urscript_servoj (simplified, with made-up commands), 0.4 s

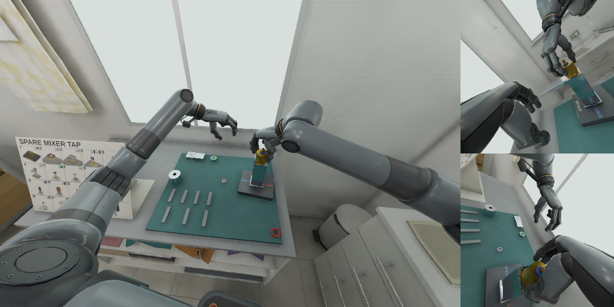R joints 66 49 -58 112 65 -65 29, 568 15 208, 0 -1 -100, 67 74 -1, 50, tips 16 13 124, 26 79 125, 6 80 125, -13 40 65. L joints 42 46 -16 86 95 -72 -43, 660 177 205, 13 -32 -94, -35 87 -35, 47, tips 17 -15 124, 26 -78 125, 6 -78 125, -13 -41 66. Torso joints 638. Base. Head 15 43. Camera 130 21 599, 71 19 -68, 26 -97 0
right: servoj([1.1547, 0.8500, -1.0198, 1.9606, 1.1416, -1.1346, 0.4989])
right: rq_move(122)
right: set_thumb([0.016, 0.013, 0.124])
right: set_index([0.026, 0.079, 0.125])
right: set_middle([0.006, 0.080, 0.125])
right: set_ring([-0.013, 0.040, 0.065])
left: servoj([0.7324, 0.7986, -0.2820, 1.5035, 1.6572, -1.2481, -0.7569])
left: rq_move(130)
left: set_thumb([0.017, -0.015, 0.124])
left: set_index([0.026, -0.078, 0.125])
left: set_middle([0.006, -0.078, 0.125])
left: set_ring([-0.013, -0.041, 0.066])
set_torso([0.638])
set_base([0.000, 0.000, 0.0000])
set_head([0.2579, 0.7434])

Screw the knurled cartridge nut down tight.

right: servoj([1.2166, 0.7257, -0.9033, 1.6055, 1.7745, -1.2991, -0.6341])
right: rq_move(126)
right: set_thumb([0.017, 0.014, 0.124])
right: set_index([0.027, 0.079, 0.125])
right: set_middle([0.006, 0.079, 0.125])
right: set_ring([-0.013, 0.040, 0.067])
left: servoj([0.7324, 0.7989, -0.2819, 1.5027, 1.6576, -1.2486, -0.7576])
left: set_index([0.027, -0.078, 0.125])
set_base([0.000, 0.000, 0.0002])
